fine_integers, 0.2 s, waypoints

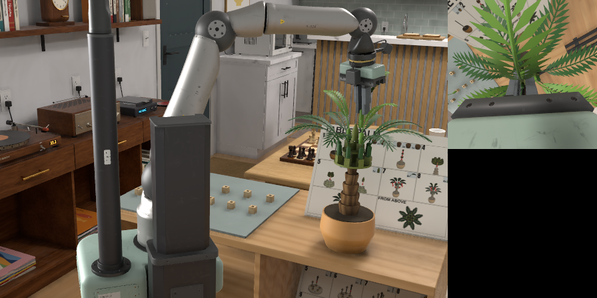R 22 -524 382, 6 -14 -99, -94 -33 -1, 10. Base. Camera -1233 258 686, 91 -29 -28, -30 -95 2
2226,-52385,38166,24866,-17678,2014,1037,0,0,0

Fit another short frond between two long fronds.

1112,-51897,36166,24845,-17674,1965,0,11,14,1
